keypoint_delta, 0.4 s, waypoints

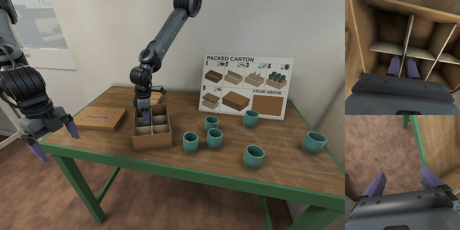R -361 352 355, 0 100 0, 42 0 91, 94. L -131 436 602, -1 100 0, 12 0 -99, 20. Base. Camera 484, -1 57 82, 100 2 0

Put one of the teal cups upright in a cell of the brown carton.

R500500500 L517435486501500512504500487 B500500500
